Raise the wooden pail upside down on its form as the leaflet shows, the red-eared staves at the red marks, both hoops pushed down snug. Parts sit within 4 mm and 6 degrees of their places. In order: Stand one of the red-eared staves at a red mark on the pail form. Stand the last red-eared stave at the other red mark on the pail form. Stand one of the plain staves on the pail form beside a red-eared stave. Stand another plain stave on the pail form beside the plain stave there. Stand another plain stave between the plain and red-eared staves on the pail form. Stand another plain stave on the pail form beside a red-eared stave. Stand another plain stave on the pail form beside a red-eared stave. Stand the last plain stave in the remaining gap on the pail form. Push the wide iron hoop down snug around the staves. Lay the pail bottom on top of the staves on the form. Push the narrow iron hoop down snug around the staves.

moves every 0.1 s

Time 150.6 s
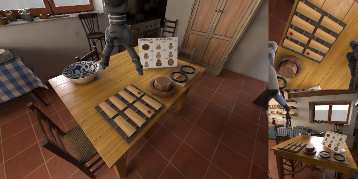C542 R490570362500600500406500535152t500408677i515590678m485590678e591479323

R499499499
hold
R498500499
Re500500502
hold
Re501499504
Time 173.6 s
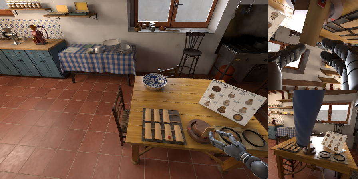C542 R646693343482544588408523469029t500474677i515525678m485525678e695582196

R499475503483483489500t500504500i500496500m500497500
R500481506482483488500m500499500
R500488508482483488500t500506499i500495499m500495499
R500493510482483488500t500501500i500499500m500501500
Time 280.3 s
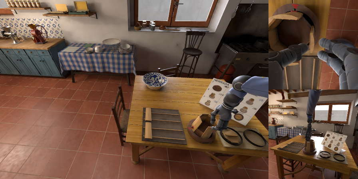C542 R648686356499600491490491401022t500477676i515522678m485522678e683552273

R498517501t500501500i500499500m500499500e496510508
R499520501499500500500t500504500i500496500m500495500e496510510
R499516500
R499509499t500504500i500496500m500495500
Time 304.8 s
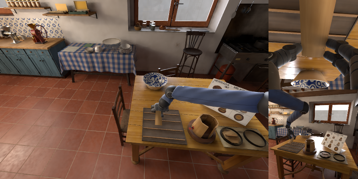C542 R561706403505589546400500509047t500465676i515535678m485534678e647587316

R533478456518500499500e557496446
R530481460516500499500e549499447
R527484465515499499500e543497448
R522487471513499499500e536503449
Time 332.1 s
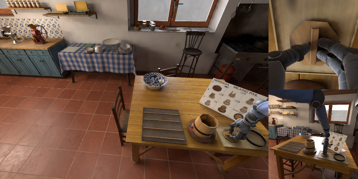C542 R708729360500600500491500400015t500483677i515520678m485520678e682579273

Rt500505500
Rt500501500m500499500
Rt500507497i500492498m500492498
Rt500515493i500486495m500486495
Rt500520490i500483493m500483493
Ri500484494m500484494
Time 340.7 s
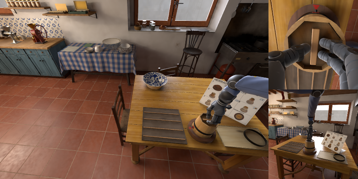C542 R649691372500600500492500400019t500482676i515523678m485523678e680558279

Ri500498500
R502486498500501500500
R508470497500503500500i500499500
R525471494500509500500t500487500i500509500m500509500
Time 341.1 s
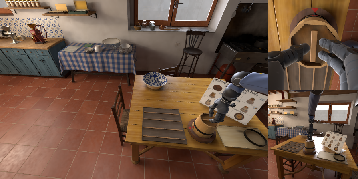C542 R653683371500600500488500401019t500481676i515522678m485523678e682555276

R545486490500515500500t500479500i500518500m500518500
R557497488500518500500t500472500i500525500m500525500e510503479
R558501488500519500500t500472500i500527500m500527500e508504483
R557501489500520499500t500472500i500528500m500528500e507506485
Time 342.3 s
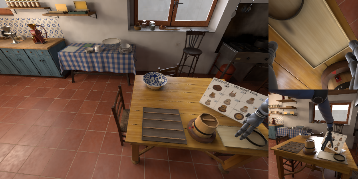C542 R716710359499600499425498434152t500409677i515589678m485589678e685571266

R516526495501506498500m500501500
R508514498501503499500
R501504499501501499500
hold
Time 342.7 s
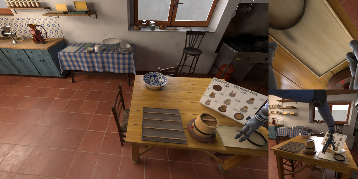C542 R720716358500600500422500437152t500409676i515589678m485590678e684577267

hold
hold
B501497500
B503490500
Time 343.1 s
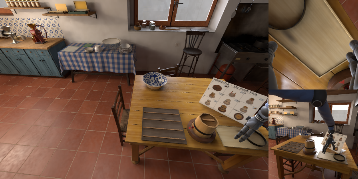C542 R720715358500600500422500437152t500409676i515590678m485590678e685577267

B505482500
B507475500
B508469500
B509465500
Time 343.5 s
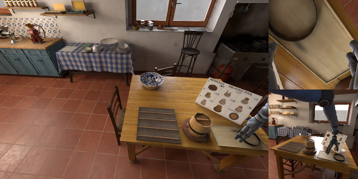C542 R720716358500600500422500437152t500409676i515590678m485590678e683577268

B510463500
B510463500
B509466500
B508471499
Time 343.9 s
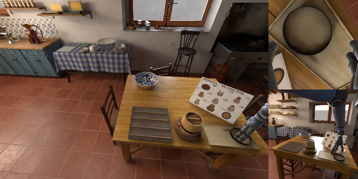C542 R719716358500600500422500437152t500409676i515590678m485590678e682577267

B506477499
B504485500
hold
hold
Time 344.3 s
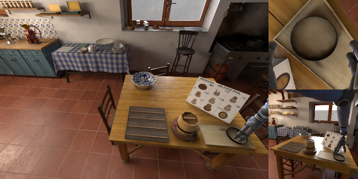C542 R718716358500600500423500437152t500409676i515590678m485590678e683576267

hold
hold
hold
R499513500t500501500i500499500m500499500
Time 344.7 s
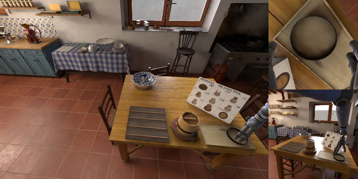C542 R720716358500600500422500437152t500409676i515589678m485590678e685577267

R497525501t500505502i500496501m500496501
R496527501t500501500i500499500m500499500
R497521500t500501500
R497516499i500501500
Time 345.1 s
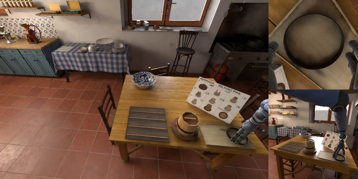C542 R719728359500600500423500437152t500411677i515588678m485588678e681584271

R498511498
R499505498
R499500499
hold
Rt500504500i500496500m500496500
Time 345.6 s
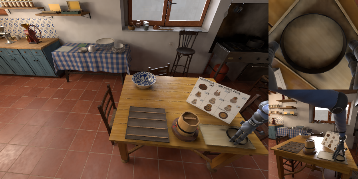C542 R719731359500600500422500437152t500411677i515588678m485588678e680586272

Rt500511500i500488500m500488500
hold
Rt500502501i500499501m500499501
Rt500507503i500498502m500498502
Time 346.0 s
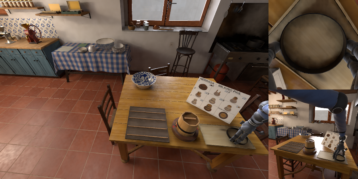C542 R719731359500600500422500437140t500418676i515581678m485580678e680586272

Rt500514504i500492503m500492503
Rt500514503i500490503m500490503
Rt500514502i500488502m500488502
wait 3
R499498499
R500498498
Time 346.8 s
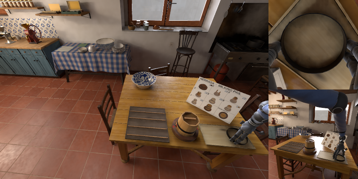C542 R719731359500600500422500437137t500420678i515580679m485579679e681586272

hold
hold
hold
R499486499
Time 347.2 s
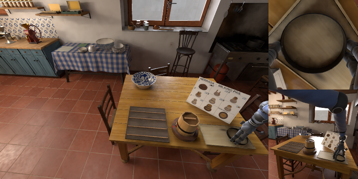C542 R719730358500600500423500437137t500420678i515580679m485579679e681586272

R497473500
R488463501
R476459502
R464458504e506479495
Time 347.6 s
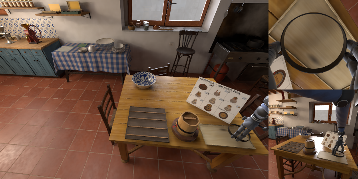C542 R712714359501600501422501437137t500420678i515580679m485579679e685578266

R454461507e503480498
R450465508
R449466508
R449466507
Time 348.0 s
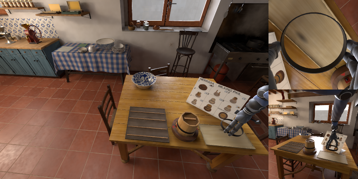C542 R691700363501600501422501437137t500420678i515580679m485579679e687570263

R449466507
R448466507e497489511
R448467508e495486515
R446471508e494489518
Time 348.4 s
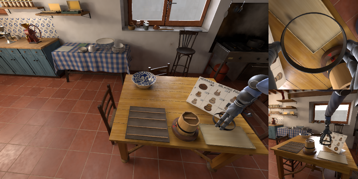C542 R669685366501600501422501437137t500420678i515580679m485579679e687562265

R443477509e490482523
R440488509e488486528
R440492510e487495528
R439501508e486506529
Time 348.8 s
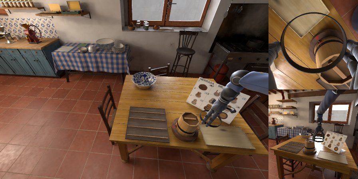C542 R644682370501600501422501437137t500420678i515580679m485579679e683558275

R440501509e485507530
R443502508e484508530
R448502507e484507528
R458501505
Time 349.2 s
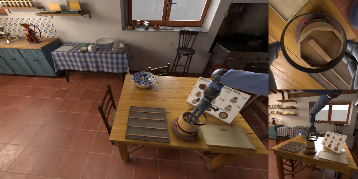C542 R620682374501600500422501437137t500420678i515580679m485579679e675558287

R470500504
R484499502
hold
hold
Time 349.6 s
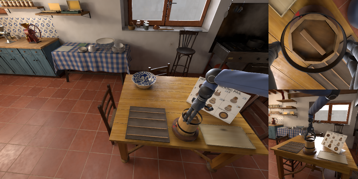C542 R615683375500600500422500437137t500420678i515580679m485579679e673560292

hold
R498499499
R498501500499500501500
R498502500499500502500
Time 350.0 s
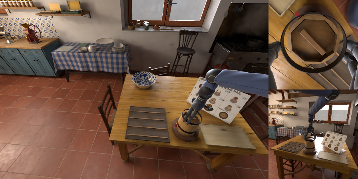C542 R615683375499600499422499437137t500420678i515580679m485579679e672560292

R498503500499500502500
R498504499
R498504499
R499504499
